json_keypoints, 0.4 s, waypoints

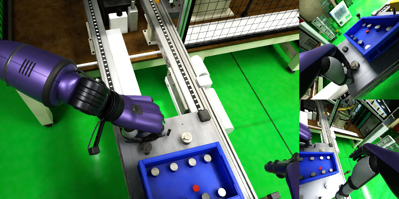R 597 -490 283, 0 0 -100, 100 0 0, 168, tips 26 -18 216, 37 182 218, 7 183 219, -22 184 213, -49 181 180. L 695 -119 12, 0 0 -100, -62 78 -1, 0, tips 29 -71 196, 32 -93 199, 12 -78 113, -17 -74 100, -38 -72 91. Camera 382 -254 864, 48 20 -85, 48 -88 7
{"right": {"points": [597.3, -489.3, 402.7, 502.8, -489.9, 283.1, 690.8, -489.1, 282.4], "thumb": [26.2, -18.4, 216.2], "index": [36.9, 182.4, 218.3], "middle": [6.9, 183.1, 219.3], "ring": [-21.9, 183.8, 212.8], "little": [-49.1, 180.8, 180.0]}, "left": {"points": [694.5, -118.7, 131.9, 688.8, -111.3, 11.9, 701.2, -127.0, 12.0], "thumb": [29.4, -70.7, 195.7], "index": [31.8, -93.0, 199.2], "middle": [11.6, -77.6, 113.1], "ring": [-17.4, -73.8, 100.2], "little": [-38.1, -72.0, 90.9]}}

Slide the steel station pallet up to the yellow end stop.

{"right": {"points": [596.7, -489.6, 403.0, 502.6, -489.9, 283.1, 690.6, -489.3, 282.9]}, "left": {"points": [654.9, -156.5, 132.6, 648.7, -149.0, 12.6, 660.9, -164.9, 12.6], "thumb": [29.8, -73.7, 194.5], "index": [32.9, -87.9, 195.9], "middle": [11.4, -77.3, 113.4], "ring": [-17.6, -74.2, 99.7], "little": [-37.3, -71.8, 91.1]}}
